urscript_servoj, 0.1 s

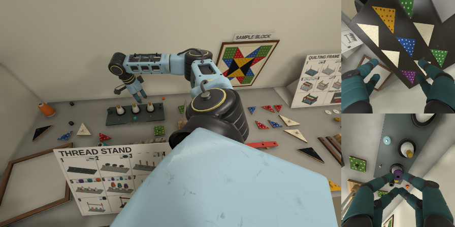R joints 57 68 -64 90 70 -98 55, 444 -448 123, -16 -21 -97, 82 -57 -1, 14, tips 18 -15 131, 19 15 130, -19 7 131, -19 -4 131. L joints 121 69 -106 108 -76 98 121, 434 315 313, 0 0 -100, 13 99 0, 80, tips 18 48 131, 19 -48 131, -19 -49 131, -19 48 131. Torso joints 739. Base. Head -64 52. Camera 87 -67 632, 27 -55 -79, -90 -44 0
servoj([0.9945, 1.1863, -1.1174, 1.5763, 1.2222, -1.7026, 0.9520]) # right
rq_move(222) # right
set_thumb([0.018, -0.015, 0.131]) # right
set_index([0.019, 0.015, 0.130]) # right
set_middle([-0.019, 0.007, 0.131]) # right
set_ring([-0.019, -0.004, 0.131]) # right
servoj([2.1072, 1.2069, -1.8580, 1.8928, -1.3260, 1.7131, 2.1205]) # left
rq_move(71) # left
set_thumb([0.018, 0.048, 0.131]) # left
set_index([0.019, -0.048, 0.131]) # left
set_middle([-0.019, -0.049, 0.131]) # left
set_ring([-0.019, 0.048, 0.131]) # left
set_torso([0.739])
set_base([0.000, 0.000, 0.0000])
set_head([-1.1108, 0.9102])

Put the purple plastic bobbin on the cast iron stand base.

servoj([0.9724, 1.1915, -1.0970, 1.5781, 1.2654, -1.7260, 1.1550]) # right
rq_move(255) # right
set_thumb([0.018, -0.010, 0.129]) # right
set_index([0.021, 0.007, 0.128]) # right
set_middle([-0.019, -0.001, 0.127]) # right
set_ring([-0.019, 0.004, 0.127]) # right
rq_move(70) # left
set_middle([-0.019, -0.048, 0.131]) # left
set_base([0.000, 0.000, -0.0004])
